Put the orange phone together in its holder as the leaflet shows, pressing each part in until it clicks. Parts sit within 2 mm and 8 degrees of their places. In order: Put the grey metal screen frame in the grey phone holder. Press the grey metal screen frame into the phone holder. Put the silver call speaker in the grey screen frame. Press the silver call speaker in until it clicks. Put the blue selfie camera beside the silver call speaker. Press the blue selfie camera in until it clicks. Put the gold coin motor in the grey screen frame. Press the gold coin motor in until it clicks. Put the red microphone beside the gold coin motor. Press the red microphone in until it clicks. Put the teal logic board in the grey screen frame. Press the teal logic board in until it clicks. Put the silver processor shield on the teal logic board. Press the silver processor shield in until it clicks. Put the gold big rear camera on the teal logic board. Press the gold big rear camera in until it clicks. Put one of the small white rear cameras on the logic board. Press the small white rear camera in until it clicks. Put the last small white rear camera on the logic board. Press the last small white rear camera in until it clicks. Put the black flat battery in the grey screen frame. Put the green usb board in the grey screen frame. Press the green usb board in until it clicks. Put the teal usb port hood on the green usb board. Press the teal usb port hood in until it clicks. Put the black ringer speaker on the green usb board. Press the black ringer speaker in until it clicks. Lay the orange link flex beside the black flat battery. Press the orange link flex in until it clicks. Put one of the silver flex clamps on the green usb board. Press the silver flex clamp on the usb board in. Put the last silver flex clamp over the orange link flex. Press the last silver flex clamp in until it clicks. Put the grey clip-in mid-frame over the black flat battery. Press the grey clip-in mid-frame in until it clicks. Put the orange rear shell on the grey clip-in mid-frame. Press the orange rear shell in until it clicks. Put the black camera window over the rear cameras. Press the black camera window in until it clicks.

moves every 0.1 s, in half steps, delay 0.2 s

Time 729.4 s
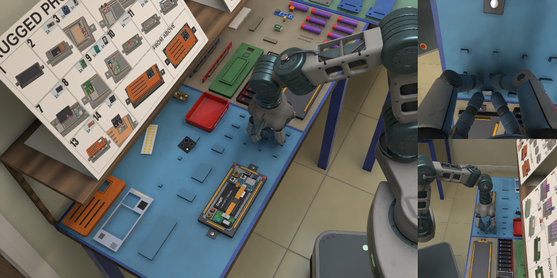C554 R523760441507598516464487592020t500481658i521500658m500520658r480500657e581665419

Rt500502499i495500498m500496498r504500498
Rt500502498i492500496m500493496r507500497
Rt500501498
hold
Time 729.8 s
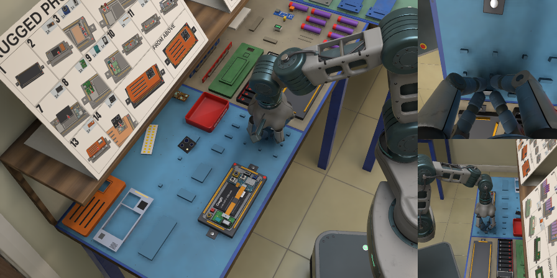C554 R523760441507598516464487592014t500486657i520500658m500518658r481500658e581665419

Rm500493497
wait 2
R502498499
R502496499
R502492499
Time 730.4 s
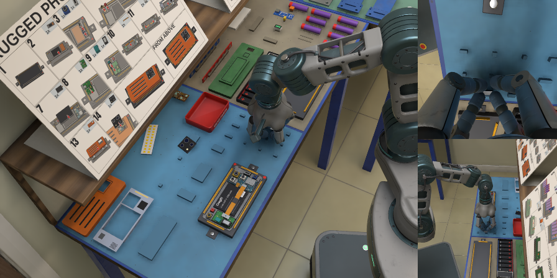C554 R522760441507598516464487592013t500487655i519500658m500518658r481500658e581665419

R502490499
R500492500
Ri499500500
hold
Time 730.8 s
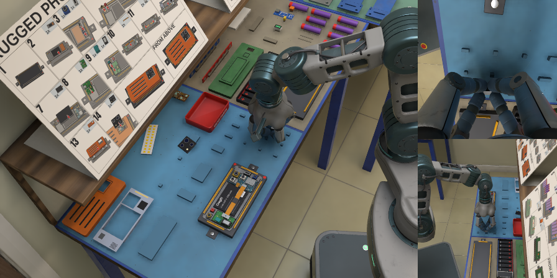C554 R523759441507598516464487592013t500487655i513500655m500518658r481500658e582665419

hold
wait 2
R497496499493504503500
R494492496483510507500
R491492495477518512500
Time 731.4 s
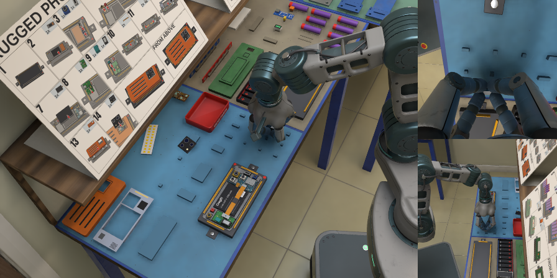C554 R523759441507599516464488593013t500487655i513500655m500518658r481500658e582665419

R489492494472522516500
R488490492469524520500
R487492490467524520500
R486494488468524522500
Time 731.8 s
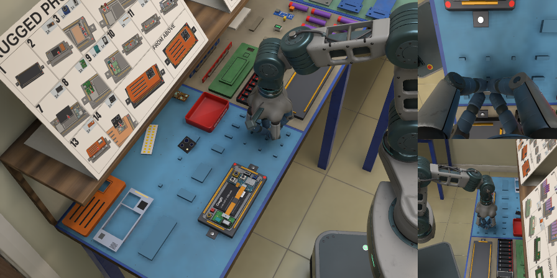C554 R520757439498600498478501597013t500487655i513500655m500518658r481500658e585665423

R486496488471524523500
R489498489472524525500
R487498490472524525500
R486498488474524526500
